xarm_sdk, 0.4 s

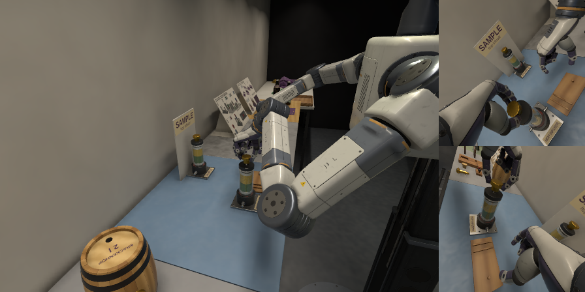R 470 -203 133, -13 12 -98, 64 77 1, 41, tips 15 8 125, 15 85 126, 6 43 74, -10 40 66, -21 39 60. L 455 -16 212, 0 1 -100, -94 33 0, 29, tips 15 -26 124, 24 -70 125, 6 -69 125, -10 -43 56, -22 -42 51. Base. Camera 283 722 608, 32 -85 -42, -94 -34 -4
right.set_servo_cartesian([470.0, -203.5, 133.2, 179.7, -10.2, 140.2])
right.set_gripper_position(361)
right.move_thumb(15.4, 8.4, 124.6)
right.move_index(14.8, 85.1, 125.5)
right.move_middle(6.5, 43.4, 74.2)
right.move_ring(-10.0, 40.2, 65.8)
right.move_little(-21.2, 39.2, 59.6)
left.set_servo_cartesian([454.5, -16.5, 211.7, -179.9, 0.3, -109.4])
left.set_gripper_position(254)
left.move_thumb(15.3, -26.0, 123.7)
left.move_index(23.7, -70.0, 124.9)
left.move_middle(5.8, -69.3, 124.7)
left.move_ring(-10.1, -43.2, 55.8)
left.move_little(-21.8, -41.9, 51.2)
base.move(0.0, 0.0, 0.0)

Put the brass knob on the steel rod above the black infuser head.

right.set_servo_cartesian([469.9, -203.6, 133.3, 179.7, -10.2, 140.2])
right.set_gripper_position(360)
right.move_thumb(15.4, 8.2, 124.6)
right.move_index(14.8, 85.8, 125.5)
right.move_middle(6.5, 43.4, 74.3)
right.move_ring(-9.9, 40.3, 65.6)
right.move_little(-21.0, 39.2, 59.7)
left.set_servo_cartesian([454.7, -16.1, 207.9, -179.9, 0.3, -109.4])
left.set_gripper_position(122)
left.move_thumb(16.3, -37.6, 120.7)
left.move_index(22.7, -63.3, 123.2)
left.move_middle(5.8, -63.7, 122.9)
left.move_ring(-10.3, -43.5, 55.5)
left.move_little(-21.4, -41.9, 51.2)
base.move(0.0, 0.2, 0.0)
